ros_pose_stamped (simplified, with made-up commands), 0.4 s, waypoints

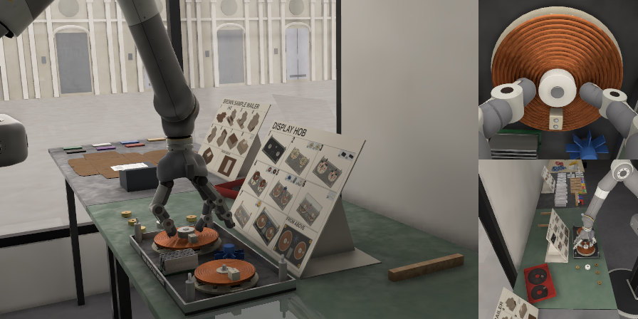R 484 -85 909, 1 -1 -100, 100 -9 1, 45, tips 0 -35 176, 30 103 173, 0 33 178, -30 98 175. Base. Camera -5 -1200 1292, 49 85 -19, 86 -50 -4
pose: {position: {x: 0.4835, y: -0.0849, z: 0.9094}, orientation: {x: 0.739, y: 0.673, z: 0.001, w: 0.008}}
gripper: {position: 0.0449}
thumb: {thumb_x: 0.0000, thumb_y: -0.0354, thumb_z: 0.1759}
index: {index_x: 0.0303, index_y: 0.1035, index_z: 0.1731}
middle: {middle_x: 0.0000, middle_y: 0.0327, middle_z: 0.1780}
ring: {ring_x: -0.0303, ring_y: 0.0975, ring_z: 0.1753}
base: {forward: 0.0000, left: 0.0000, turn_left: 0.000}

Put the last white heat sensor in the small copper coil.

pose: {position: {x: 0.4836, y: -0.0849, z: 0.9113}, orientation: {x: 0.739, y: 0.673, z: 0.001, w: 0.008}}
gripper: {position: 0.0519}
thumb: {thumb_x: 0.0000, thumb_y: -0.0386, thumb_z: 0.1758}
index: {index_x: 0.0303, index_y: 0.1221, index_z: 0.1586}
middle: {middle_x: 0.0000, middle_y: 0.0364, middle_z: 0.1779}
ring: {ring_x: -0.0303, ring_y: 0.1237, ring_z: 0.1576}
